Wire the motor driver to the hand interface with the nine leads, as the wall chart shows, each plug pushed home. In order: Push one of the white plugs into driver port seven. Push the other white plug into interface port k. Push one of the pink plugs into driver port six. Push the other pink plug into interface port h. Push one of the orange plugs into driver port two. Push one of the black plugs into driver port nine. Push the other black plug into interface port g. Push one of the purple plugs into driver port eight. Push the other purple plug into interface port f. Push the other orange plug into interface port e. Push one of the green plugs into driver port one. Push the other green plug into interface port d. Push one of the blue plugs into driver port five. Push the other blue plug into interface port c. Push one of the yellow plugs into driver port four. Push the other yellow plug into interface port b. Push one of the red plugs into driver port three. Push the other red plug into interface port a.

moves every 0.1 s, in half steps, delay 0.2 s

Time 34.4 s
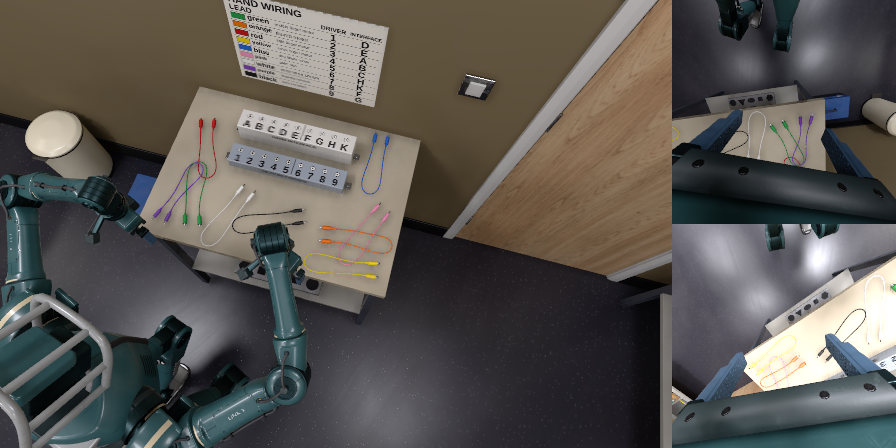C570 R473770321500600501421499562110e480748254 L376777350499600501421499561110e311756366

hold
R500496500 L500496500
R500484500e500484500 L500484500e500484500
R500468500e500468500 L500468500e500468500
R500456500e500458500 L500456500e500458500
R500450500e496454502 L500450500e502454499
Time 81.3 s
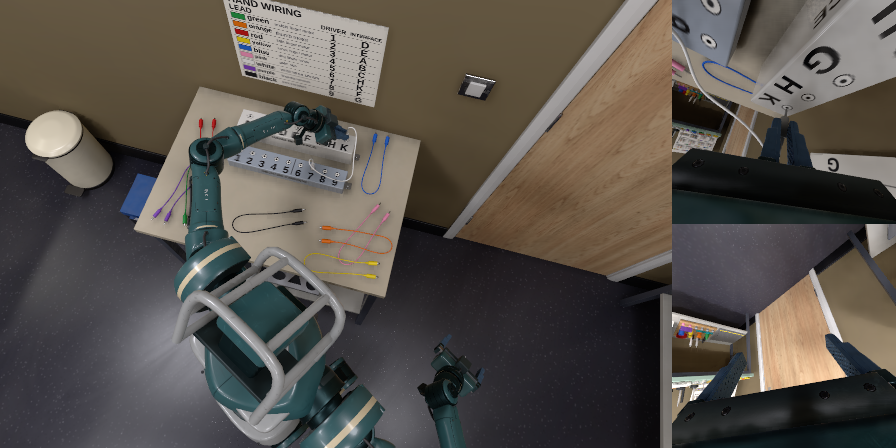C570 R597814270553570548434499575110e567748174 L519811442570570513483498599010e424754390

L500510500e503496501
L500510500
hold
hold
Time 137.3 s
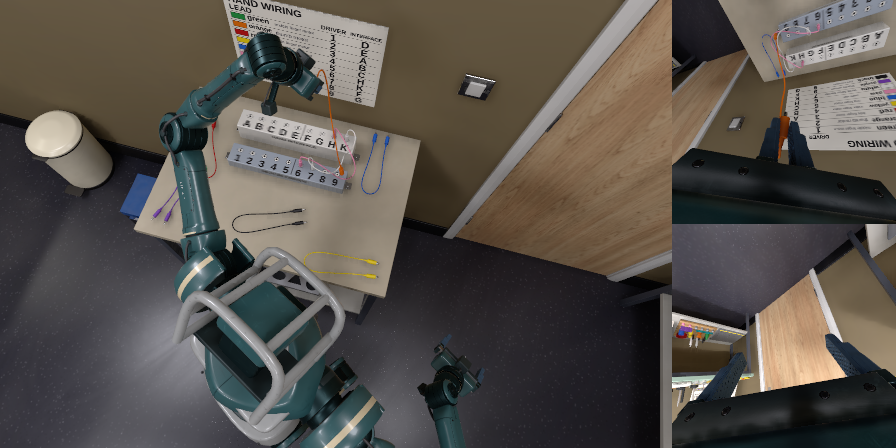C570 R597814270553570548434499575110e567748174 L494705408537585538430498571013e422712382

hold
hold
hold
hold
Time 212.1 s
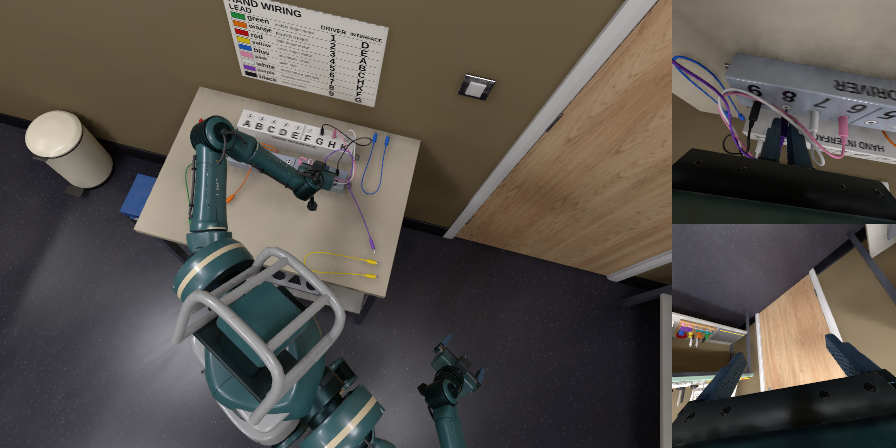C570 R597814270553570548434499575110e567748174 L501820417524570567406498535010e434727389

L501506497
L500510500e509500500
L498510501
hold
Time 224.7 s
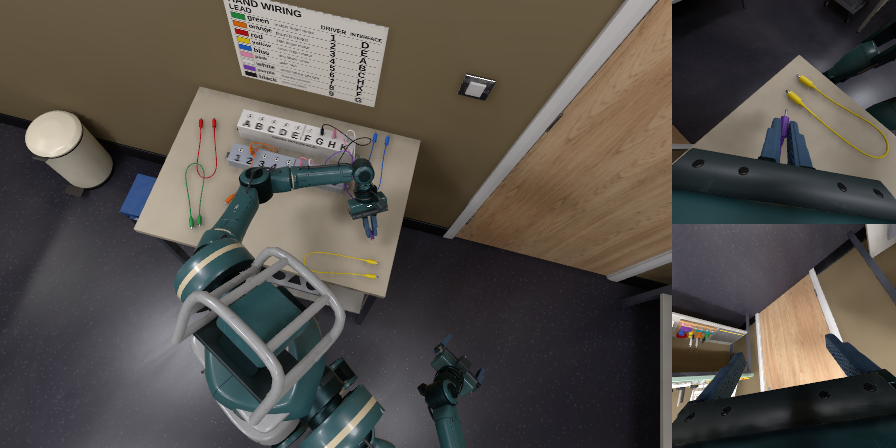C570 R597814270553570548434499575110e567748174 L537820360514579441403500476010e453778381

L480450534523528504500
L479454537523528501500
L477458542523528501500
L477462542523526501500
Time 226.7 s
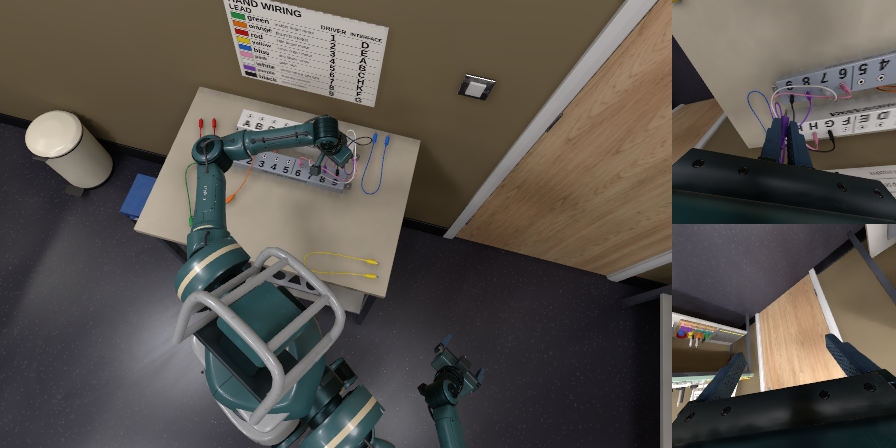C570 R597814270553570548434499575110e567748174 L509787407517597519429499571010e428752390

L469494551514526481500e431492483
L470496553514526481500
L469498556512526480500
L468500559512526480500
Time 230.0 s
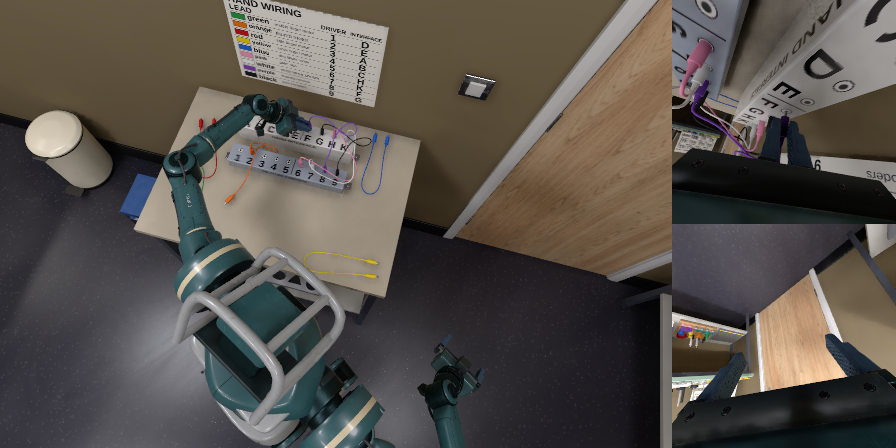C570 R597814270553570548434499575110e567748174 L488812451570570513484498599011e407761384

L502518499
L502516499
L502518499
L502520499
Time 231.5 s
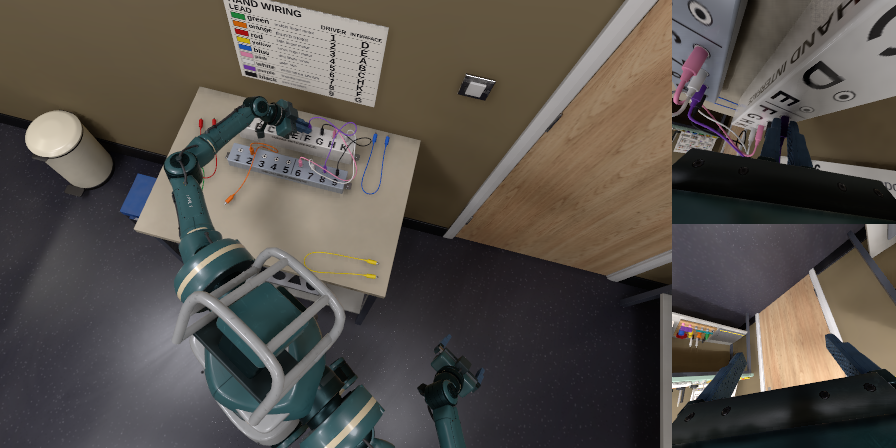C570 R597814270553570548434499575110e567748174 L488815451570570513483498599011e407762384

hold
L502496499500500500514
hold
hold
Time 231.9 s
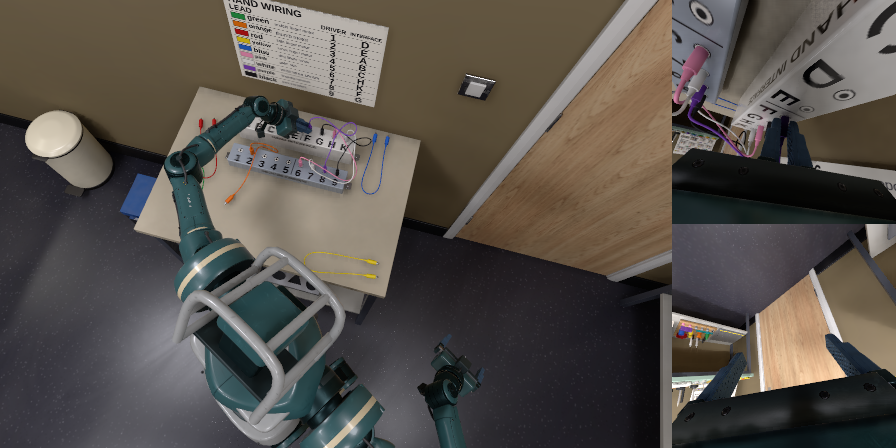C570 R597814270553570548434499575110e567748174 L488815451570570513484498599011e408761384

hold
L491496500
L480482497
L475470496
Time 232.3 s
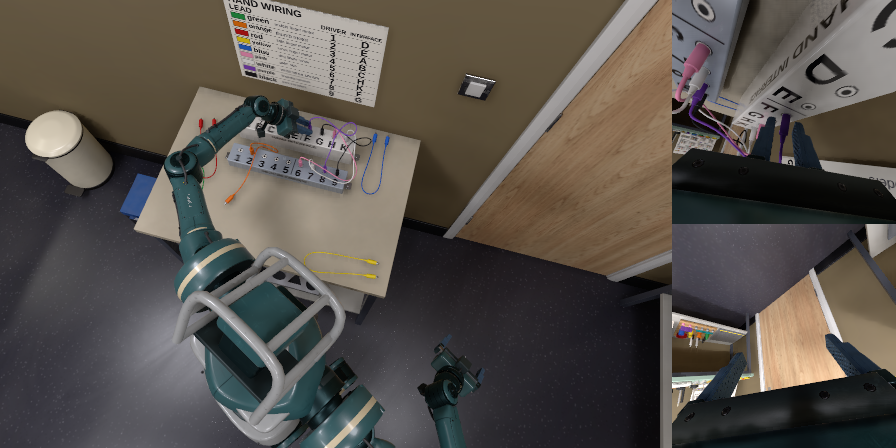C570 R597814270553570548434499575110e567748174 L489814451570570513484498599025e408761384

L477460496
L482454496499500498505
L482454496
L480454497500500500507
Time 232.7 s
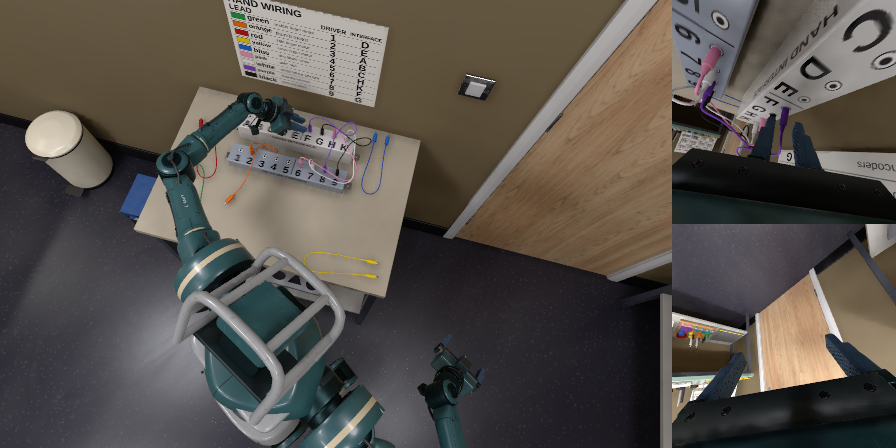C570 R597814270553570548434499575110e567748174 L484808450570570513483498599025e403758383

L480454497
L485464497
hold
hold
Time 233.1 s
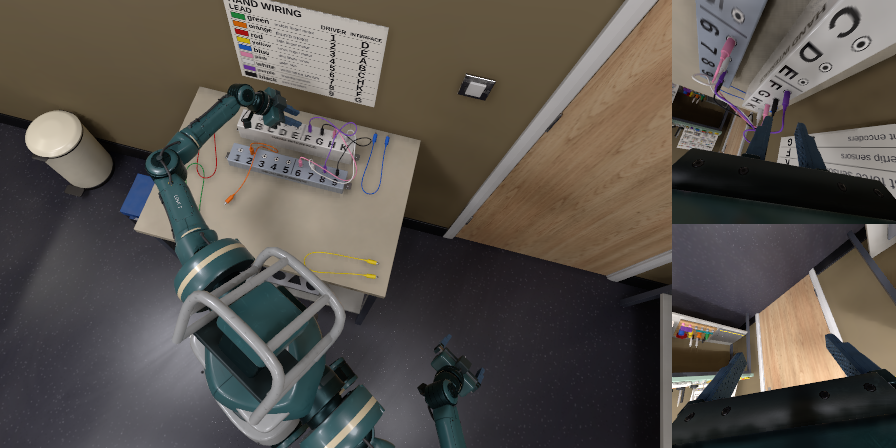C570 R597814270553570548434499575110e567748174 L480797449570570513483498599032e398754381

hold
hold
L477494479498492513500
L452488458495484528504
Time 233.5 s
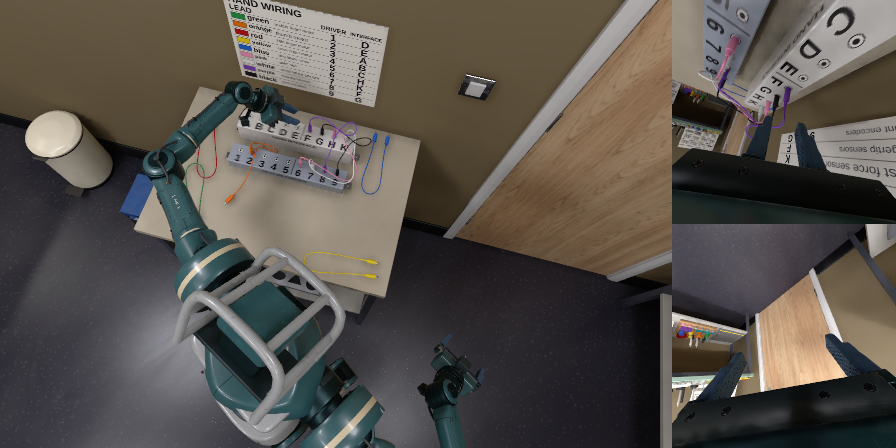C570 R597814270553570548434499575110e567748174 L479796449570570513483498599032e398753381

L441486450492482532500
L443490454492482532500
L446496456490482531500
L449496457488482532500
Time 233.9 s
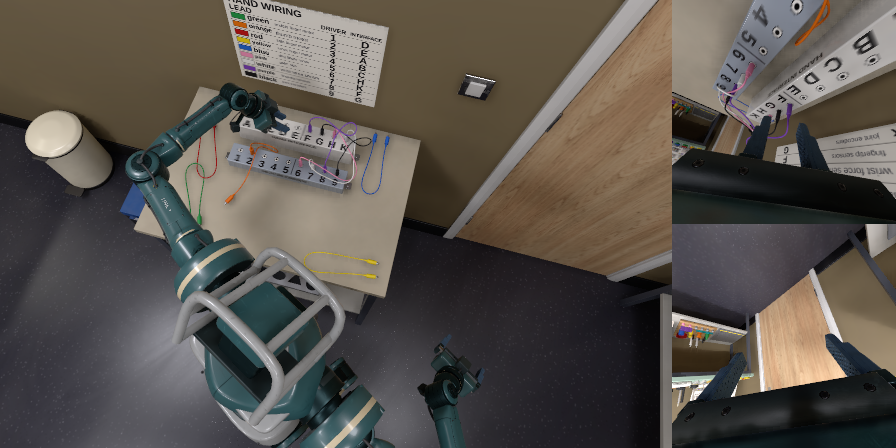C570 R597814270553570548434499575110e567748174 L469793440554583517473498596036e390748377

L450498459488484532500
L451500461485484531500
L452502462485484531503
L454508462485484531500
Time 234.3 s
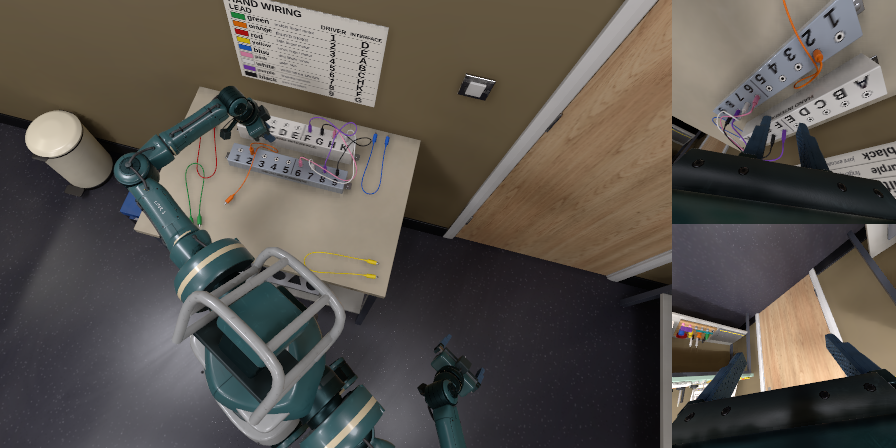C570 R597814270553570548434499575110e567748174 L457793431530594515460498592036e385744373

L456514462482486530497
L457516464482486530500
L460518465480486529500
L461520467480486529500
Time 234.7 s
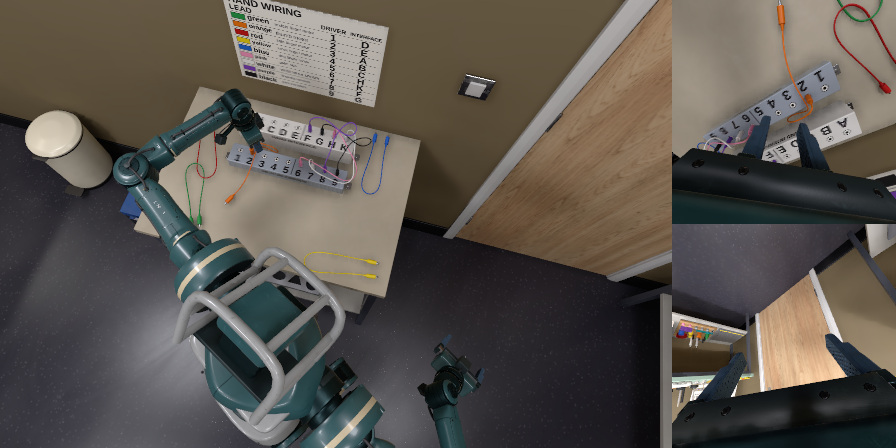C570 R597814270553570548434499575110e567748174 L447795423506600505450498587036e385744373

L463524466480486529500
L465526465480486529500
L464526467479486528500
L466530466478486526500
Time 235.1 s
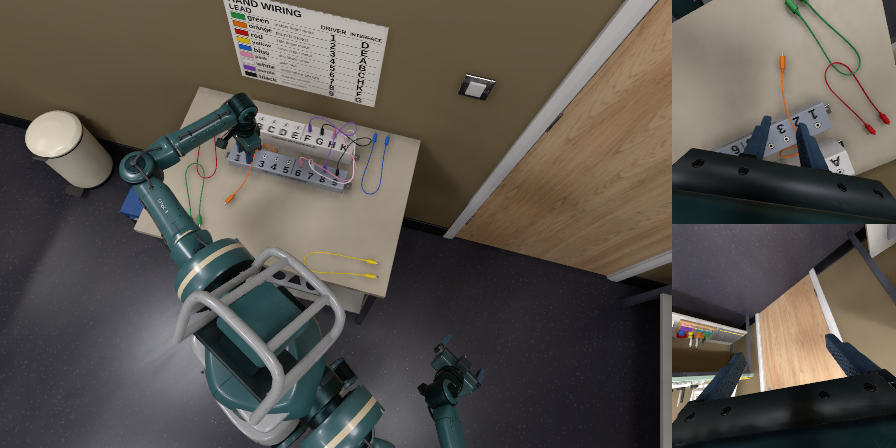C570 R597814270553570548434499575110e567748174 L439799415484598490441499581036e388746375

L466534464476486527500
L467538465476488527500
L468546467477488524500
L468552467477486524500e517516511
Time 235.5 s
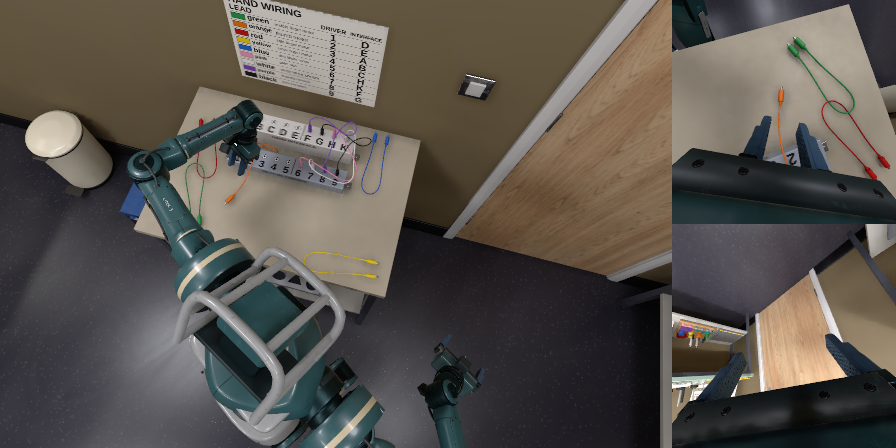C570 R597814270553570548434499575110e567748174 L431806407467590471433499574036e390749377

L470556466474486523500
L474554469476488522500
L485536481485492515500
hold
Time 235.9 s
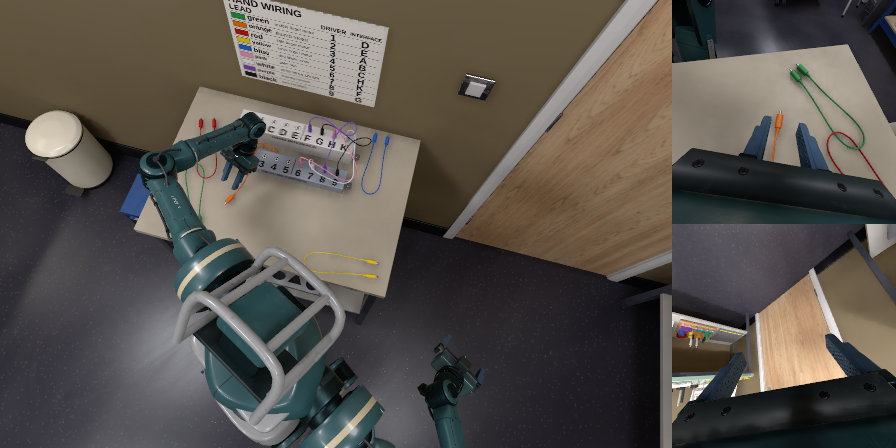C570 R597814270553570548434499575110e567748174 L424818400456575451426500567036e395753379

L499500498
hold
L500502500499500498496
L498520496
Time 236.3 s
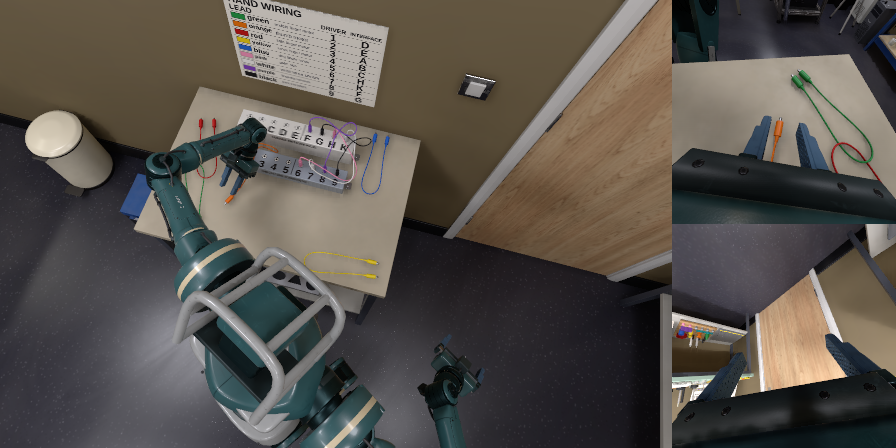C570 R597814270553570548434499575110e567748174 L423821398454571447424499565036e397756380

L495540491500500500493
L494548489
L495544491
L497534495
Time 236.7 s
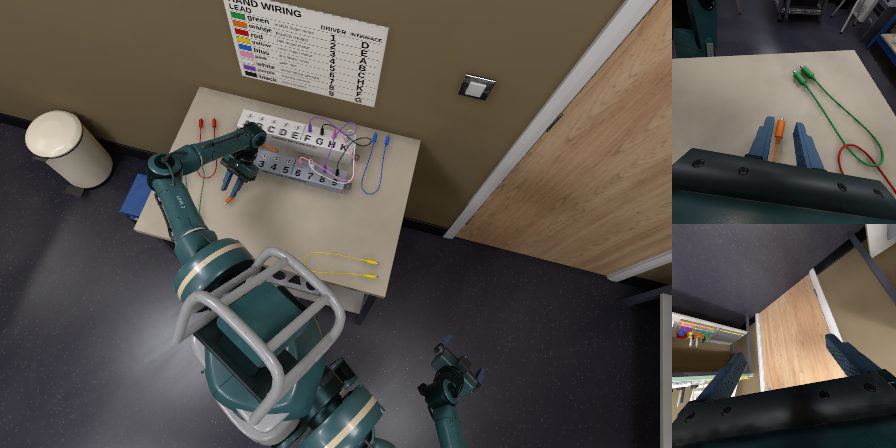C570 R597814270553570548434499575110e567748174 L422827397454571446424500565028e397757380

L499524498
L500516500
L500508500
L500504500
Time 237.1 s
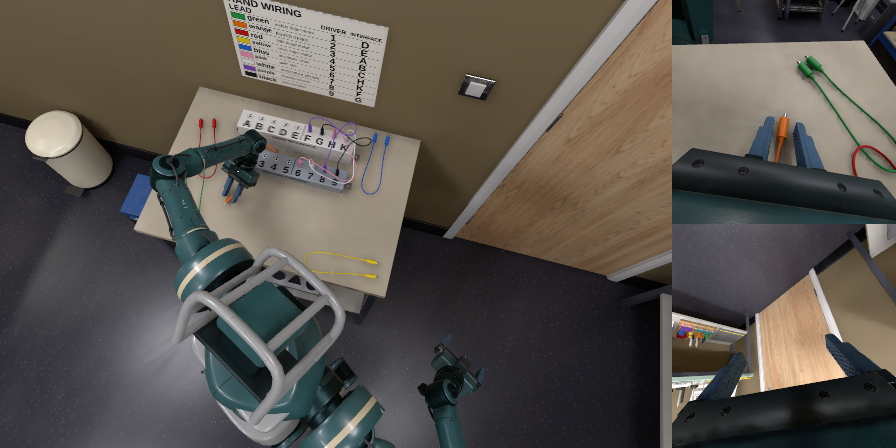C570 R597814270553570548434499575110e567748174 L422834396454571446424500565028e398760380

hold
L500500500500500500472
hold
hold
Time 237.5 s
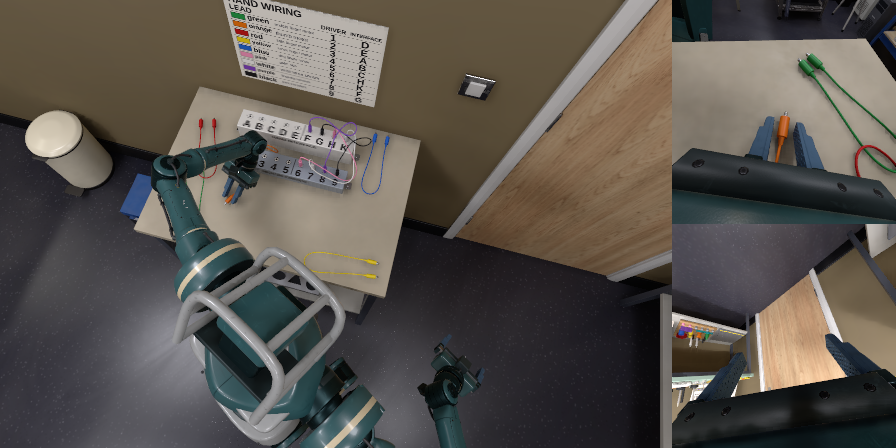C570 R597814270553570548434499575110e567748174 L422834396454571447424500565028e399760380

hold
hold
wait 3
L503462501506504494500
L505426504513506491500
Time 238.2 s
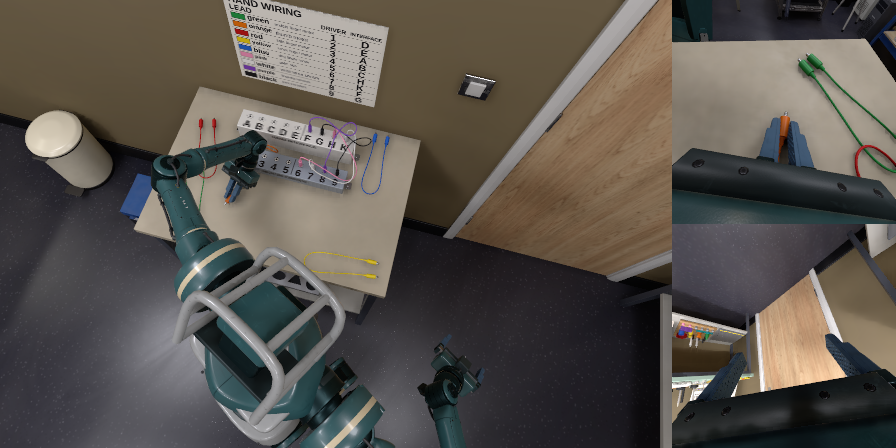C570 R597814270553570548434499575110e567748174 L422834396454571446424500565012e399760380

L508414507517506486500
L515420510517508481500
L520432516521508479500
L524442519524508478500
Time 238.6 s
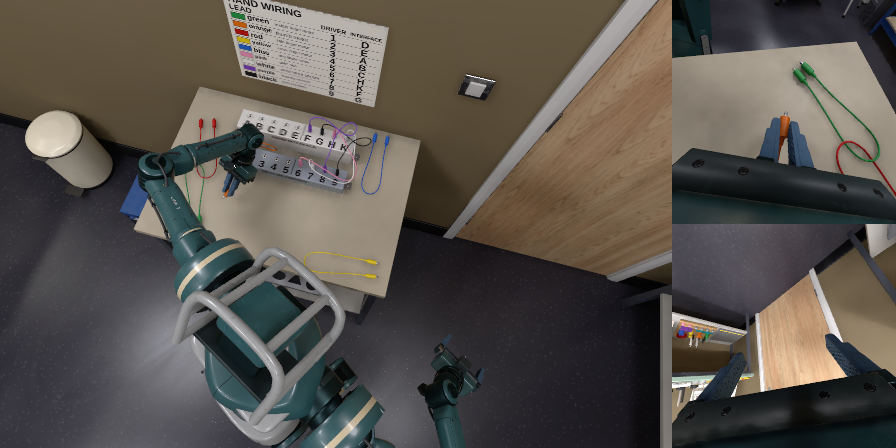C570 R597814270553570548434499575110e567748174 L423822397457578455427499568012e392752378

L526450522523508476500
L529454523523510476500
L531460527522510474500
L532464528522510474500
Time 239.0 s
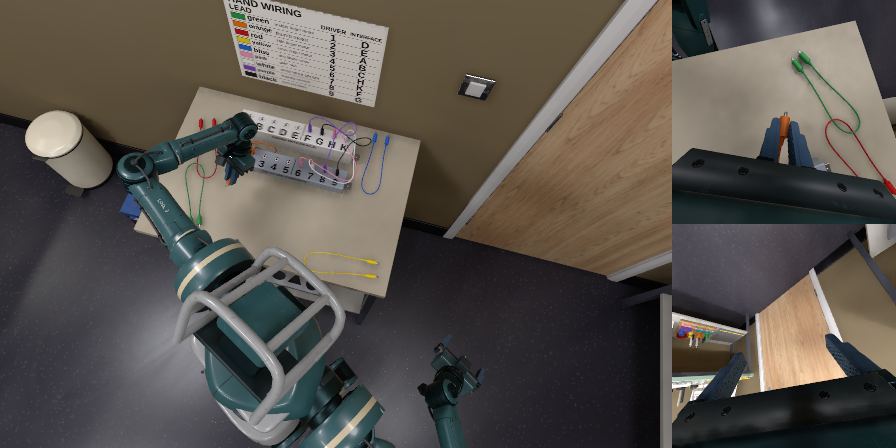C570 R597814270553570548434499575110e567748174 L428808401469591472431499572012e385745373

L532468528522510474500
L534470529522510474500
L535474531520510473500
L536476533520512473500
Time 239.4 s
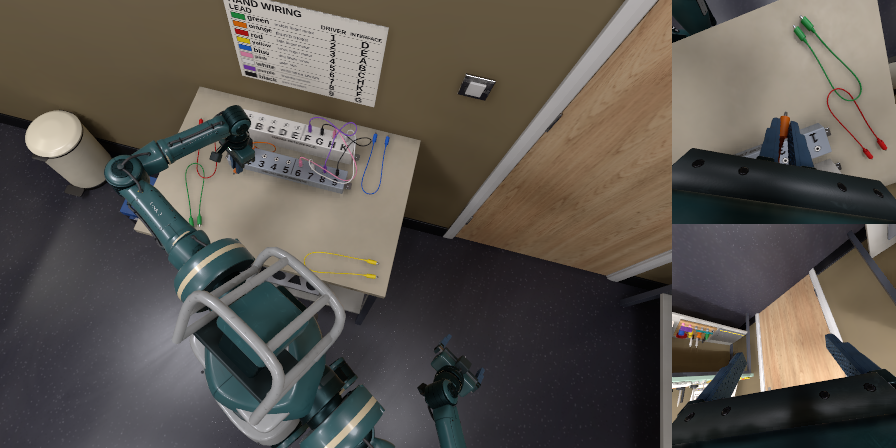C570 R597814270553570548434499575110e567748174 L435800407486599491437499577012e381741369

L537478534520512473500
L540478535520512473500
L543482540517514472500
L545484541517516472500
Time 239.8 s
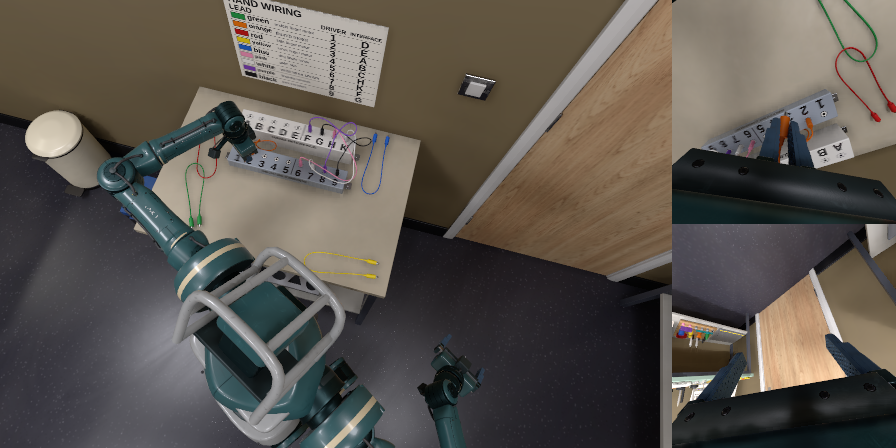C570 R597814270553570548434499575110e567748174 L443794414506600506443499582012e379739367

L547484545517516472500
L548484546514516472500
L549486548514518472500
L550488553514518472500
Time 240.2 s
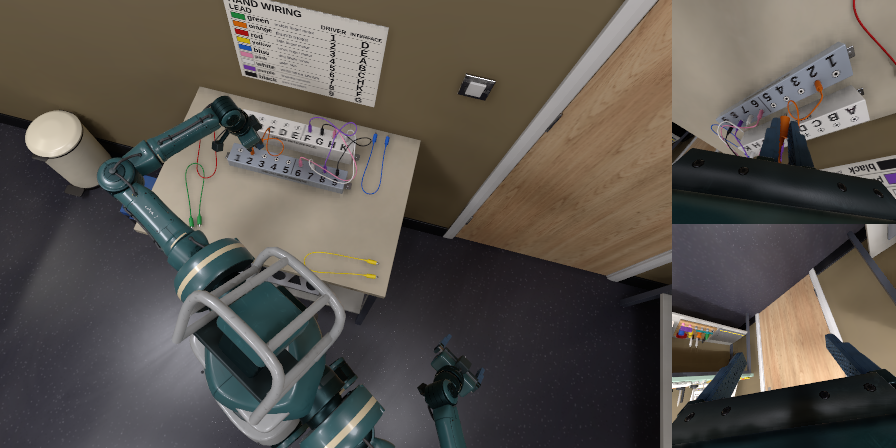C570 R597814270553570548434499575110e567748174 L453790423528594517453498588012e379740367

L550494557512518473500
L549500560510520472500
L548514563509520475500
L546530564508520477500
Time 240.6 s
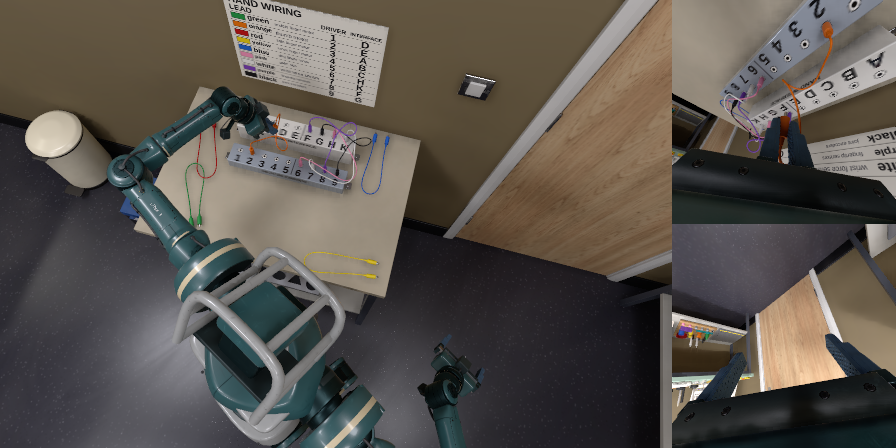C570 R597814270553570548434499575110e567748174 L464788435550584520466498594012e384743372

L541546557506518481500
L536558549503514485500e559534532
L525572532502508492500
L515578519
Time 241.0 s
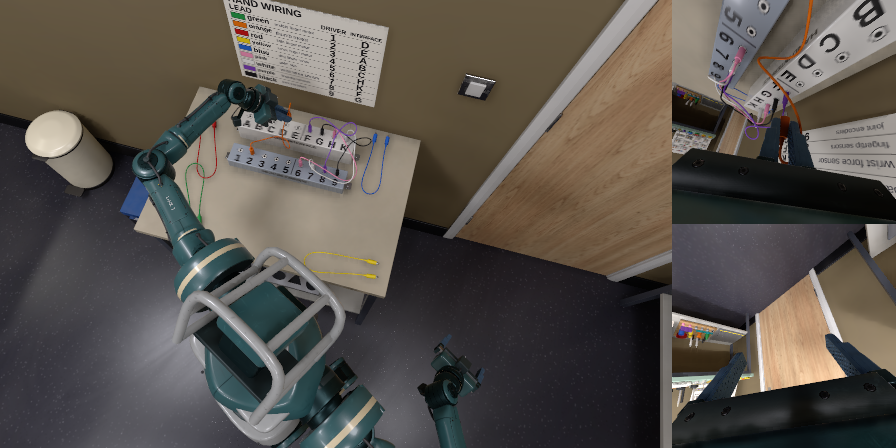C570 R597814270553570548434499575110e567748174 L474794449567573515480499598012e395751380

L506562506
L503534501
L500512500
hold
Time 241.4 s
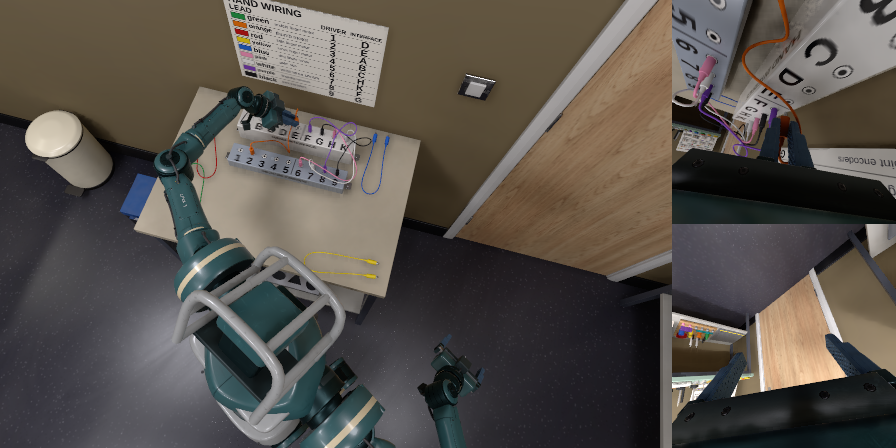C570 R597814270553570548434499575110e567748174 L478809453570570513484498599012e403757383

hold
L500504500
L503508501
L503508501
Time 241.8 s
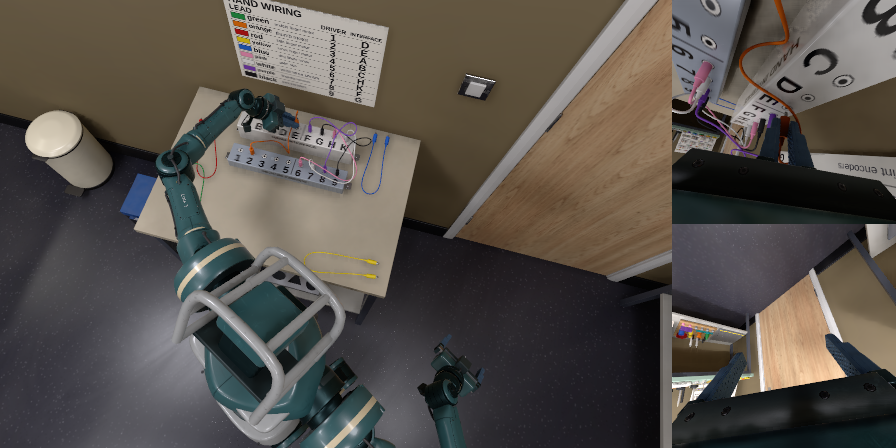C570 R597814270553570548434499575110e567748174 L478811453570570513484498599012e403758383

L500506500
L500506500
L500506500
L503508501
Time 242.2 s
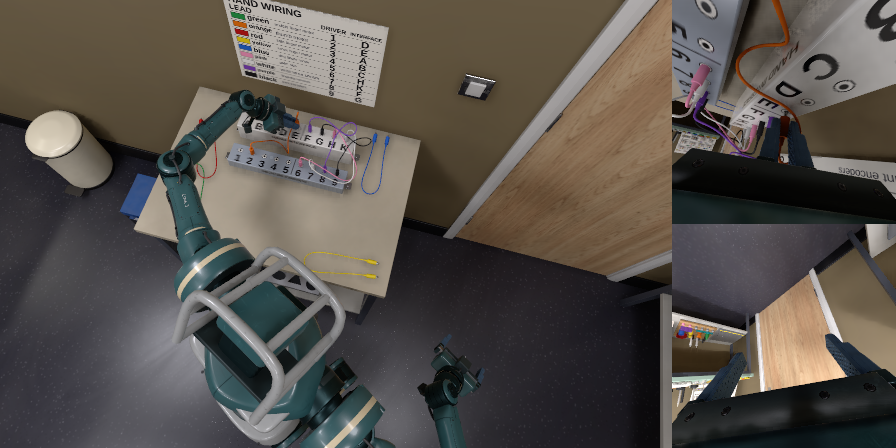C570 R597814270553570548434499575110e567748174 L478812454570570513484498599012e404758383

L503510501
hold
hold
L503510501
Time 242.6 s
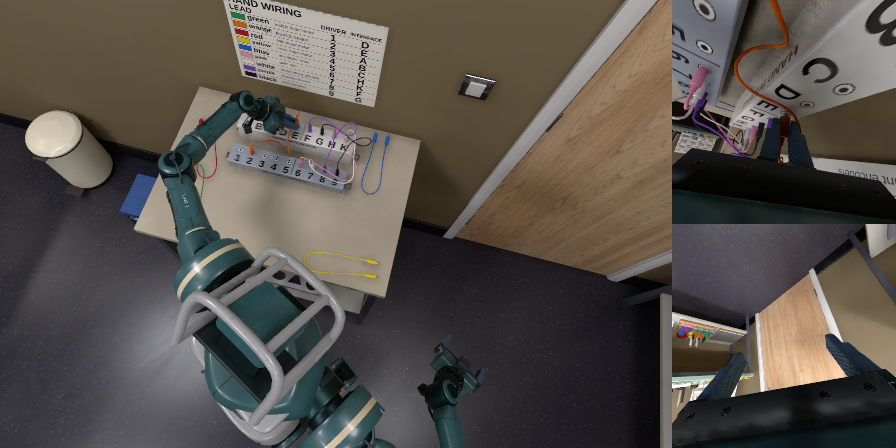C570 R597814270553570548434498575110e567748174 L478813454570570513484498599012e404759383

L503512501
L503514501
L503516501
L503520501
L503522501
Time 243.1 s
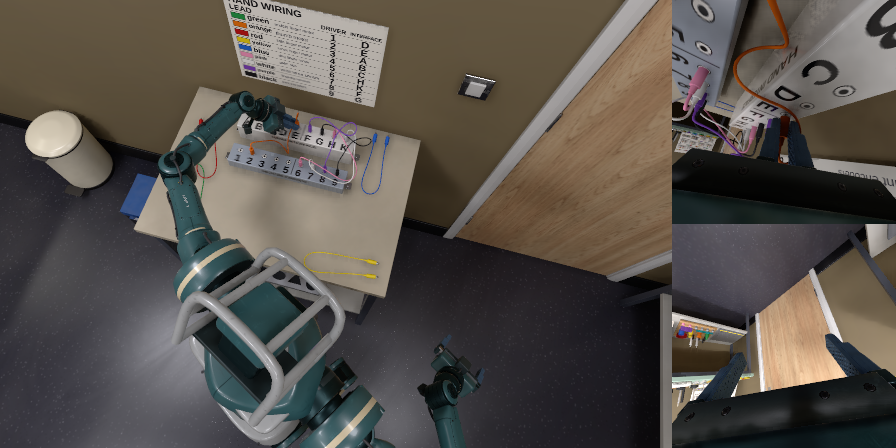C570 R597814270553570548434498575110e567748174 L478814454570570513484498599012e404759383

L503522501
L503518501
hold
hold
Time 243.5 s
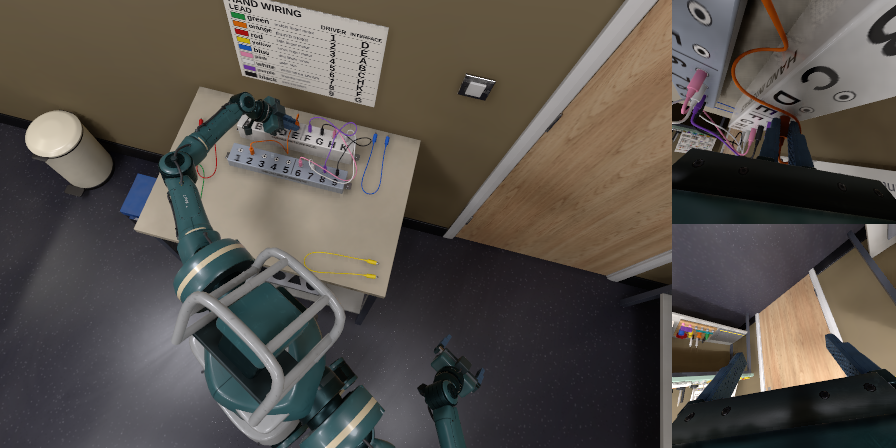C570 R597814270553570548434498575110e567748174 L478815454571570513484498599012e405760383

L503512501
L503506501
L503502501
L503498501
hold
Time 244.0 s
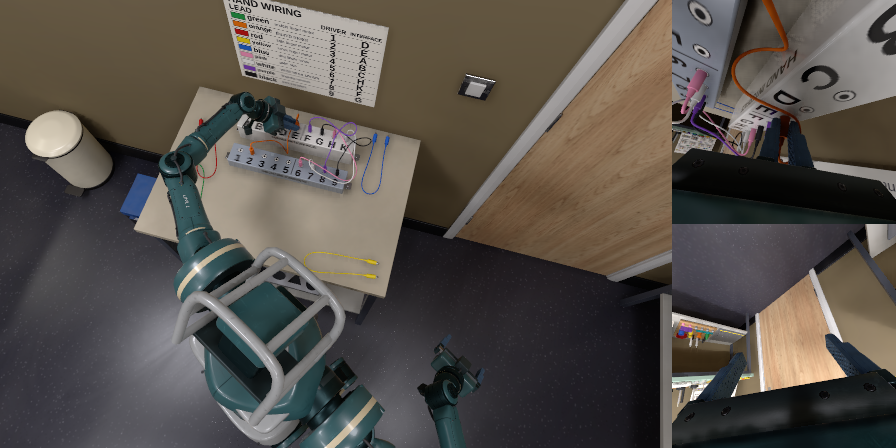C570 R597814270553570548434499575110e567748174 L478815454570570513484498599012e405760383

hold
L501498502499500498514
L501498502499500498512
hold
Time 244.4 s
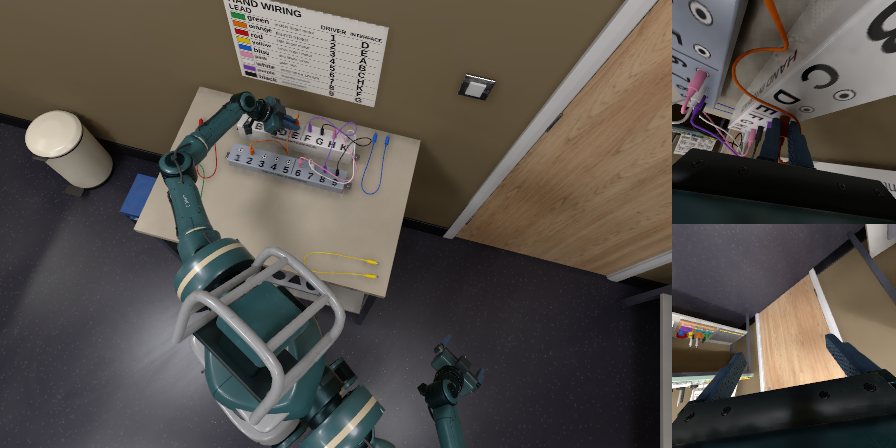C570 R597814270553570548434499575110e567748174 L478815454570571513484498599012e405760383

hold
L495496498
L482484496
L475470496
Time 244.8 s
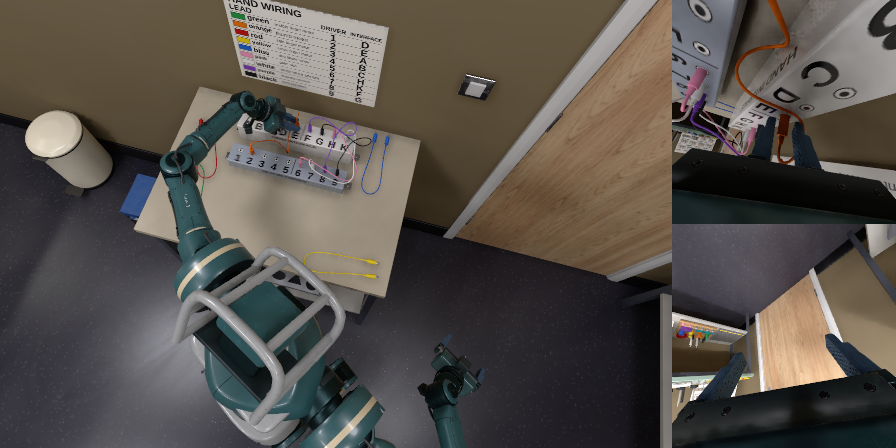C570 R597814270553570548434499575110e567748174 L478814454570570512484499599024e405760383

L475460496
L477456496500500500505
L477454496
L477454496500500500505
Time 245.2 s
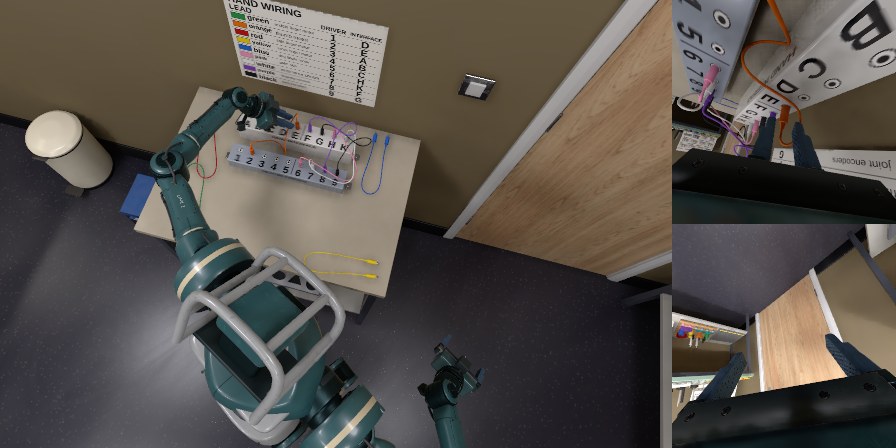C570 R597814270553570548434499575110e567748174 L473807453570570513484499599024e400756382

L477454496
L485466497
L493484499
hold
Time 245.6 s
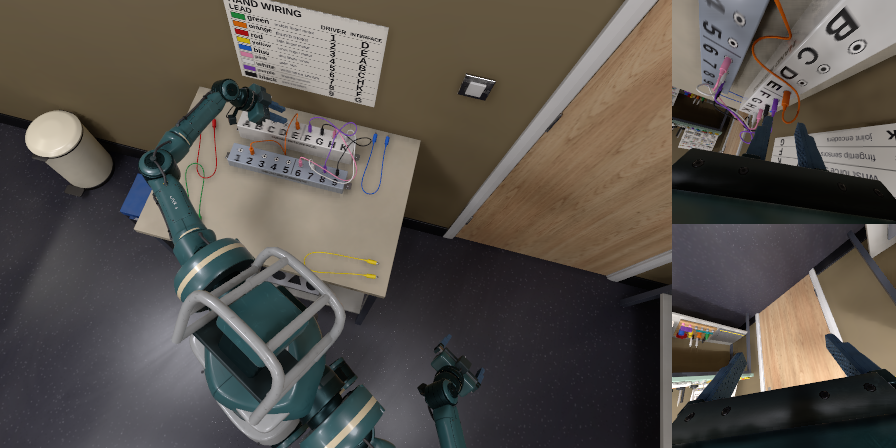C570 R597814270553570548434499575110e567748174 L468797452570570513483499599032e396752380

hold
L471496480499488510500
L439490460497476520503
L427486454494472522500
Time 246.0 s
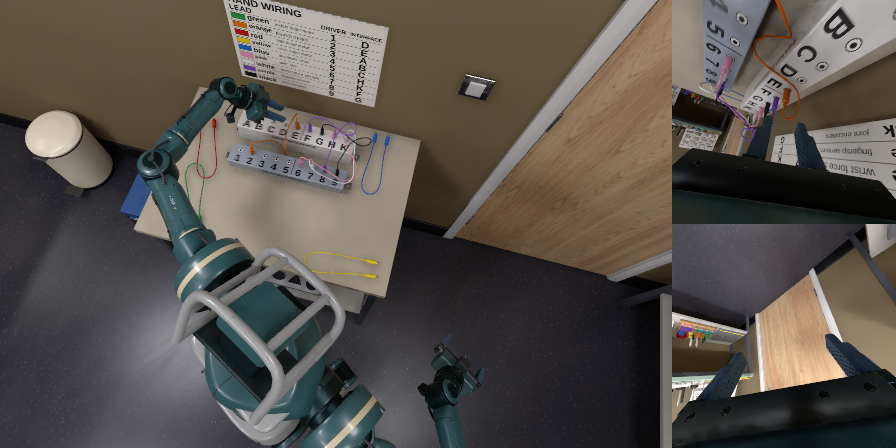C570 R597814270553570548434499575110e567748174 L467796452569571513482499598032e395751380

L431490453492472523495e445462455
L435494456492474523500
L437494457491474521495
L439496456487472521500
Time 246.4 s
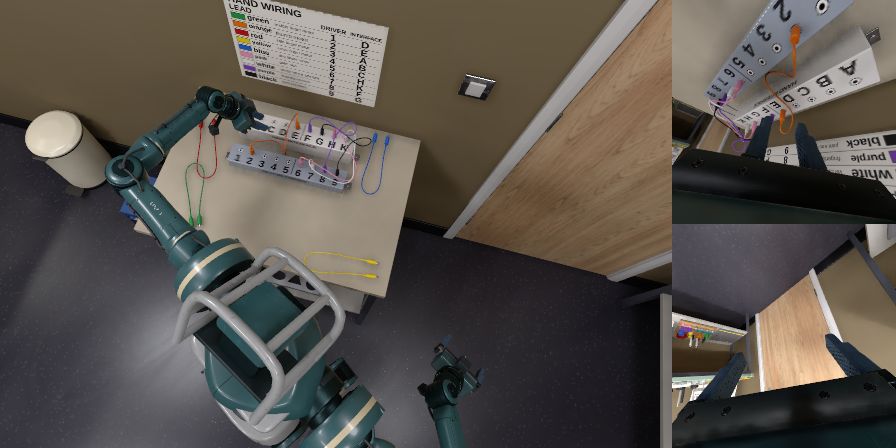C570 R597814270552570548434499575110e567748174 L452794441552582523462498592030e382741370

L445498457487472521500
L448500460487474521500
L448502460486474519500
L452502462485474518500
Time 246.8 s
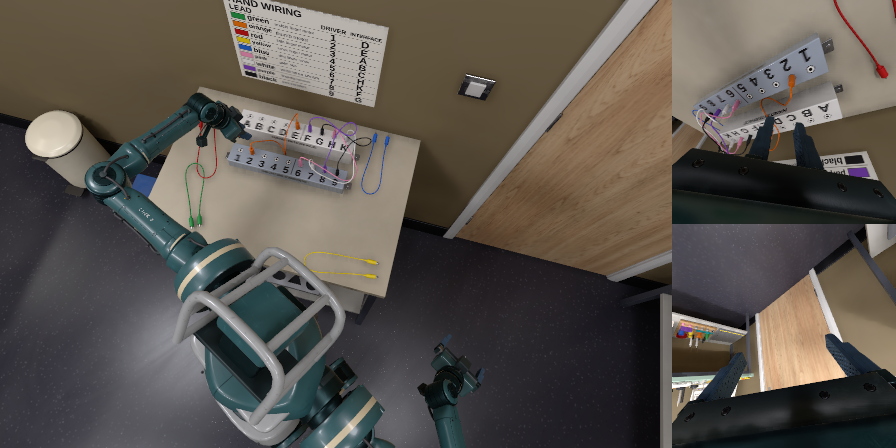C570 R597814270553570548434499575110e567748174 L439793432533591525444498583028e375734361

L455504463483474519497
L457508464482472517500e495492491
L457510464481472515500
L458510466481474515500
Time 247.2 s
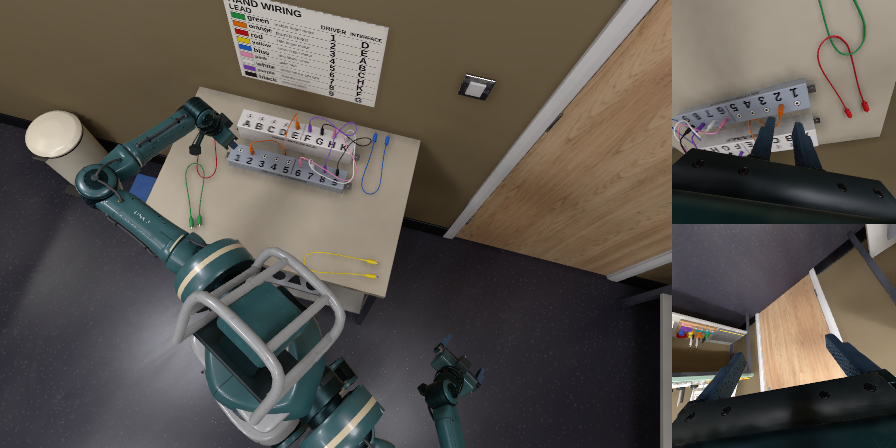C570 R597814270553570548434499575110e567748174 L428794423515597518428498569025e373729357

L460512465481474515500
L463514466478474514500
L463514466477474513503
L463514466476474511500
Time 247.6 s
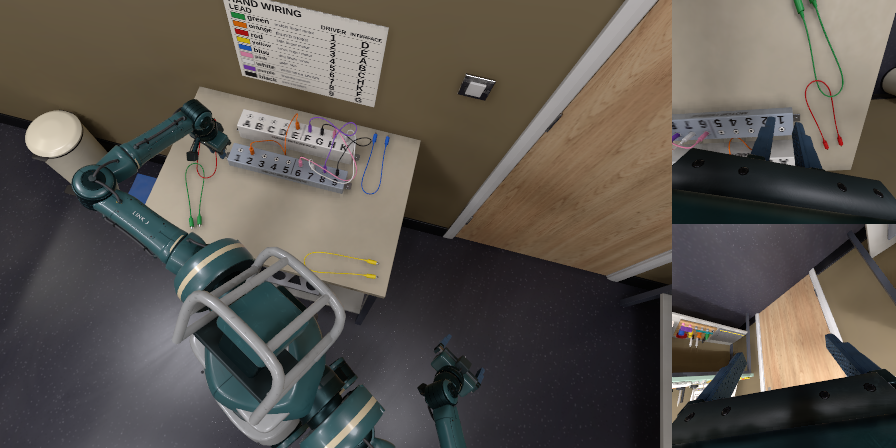C570 R597814270553570548434499575110e567748174 L420796416501600506415498553025e372727356

L462516464476474511494
L464518463478474510500
L465518462475474509500
L467518461474476507500
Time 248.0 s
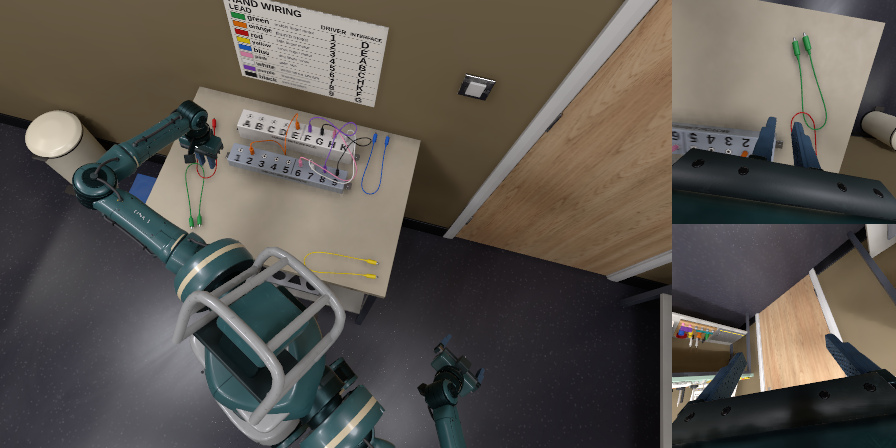C570 R597814270553570548434499575110e567748174 L411799408494599487406499535022e373726356

L469520460473476506500
L470524457472476504500
L470530455472476504500
L470534455474478503500
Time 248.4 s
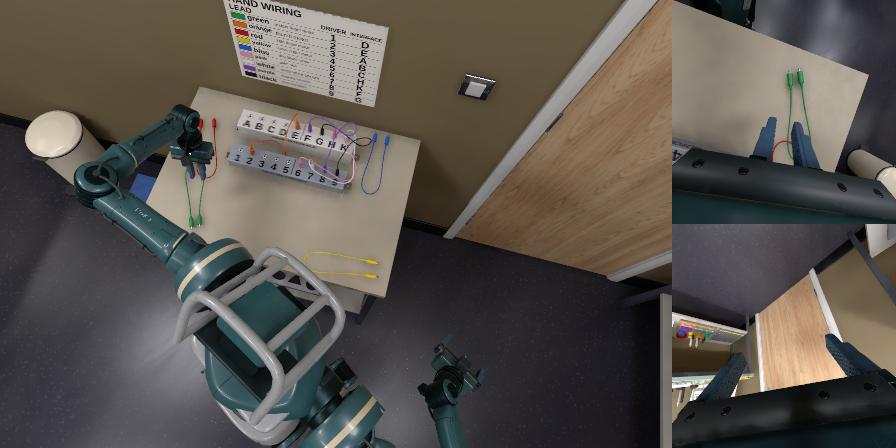C570 R597814270553570548434499575110e567748174 L404804399494594466401499516022e373725356

L472538454471478502500
L472542454470478500500
L472548454471478498500
L473550451471478498500
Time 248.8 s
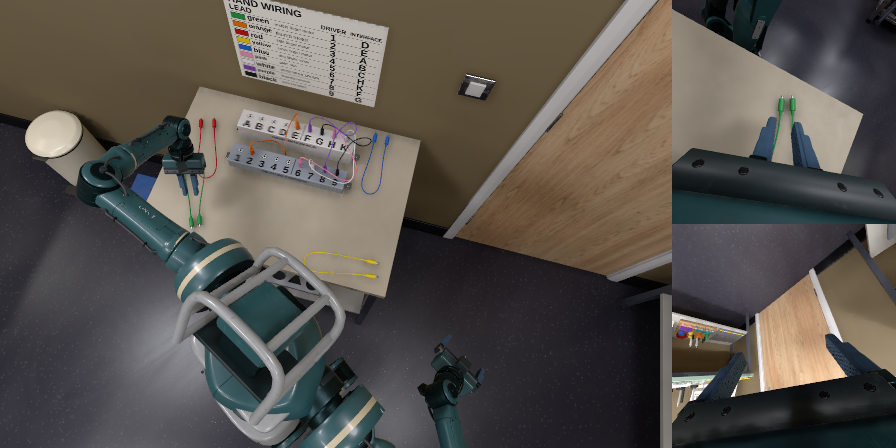C570 R597814270553570548434499575110e567748174 L398812389500585447400499499022e374726358

L477544453473480497500
L486526471483488498500
hold
L500500500
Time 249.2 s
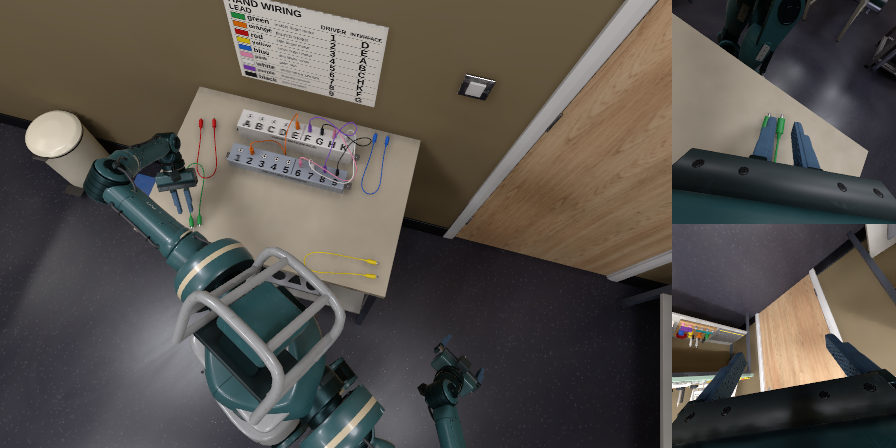C570 R597814270553570548434499575110e567748174 L392822379511571431401500483022e376731362

hold
L500504500
L502516495
L501530490
L500538488
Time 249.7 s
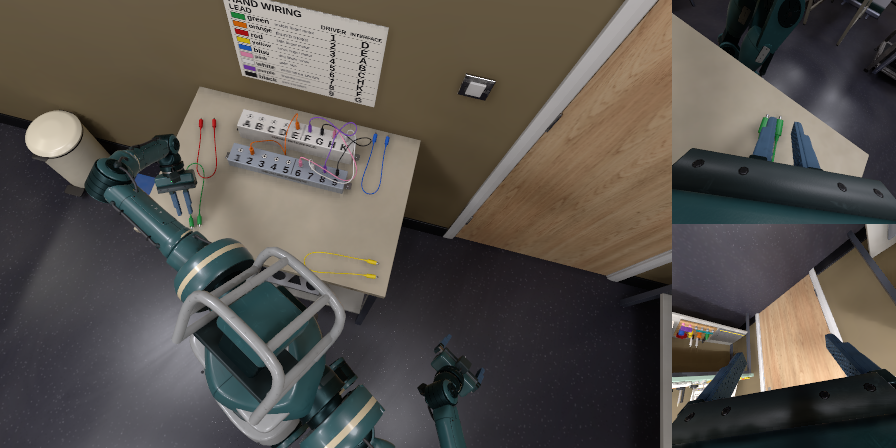C570 R597814270553570548434499575110e567748174 L392822378512571431401500483022e376732362

L500536488
L501522493
hold
hold
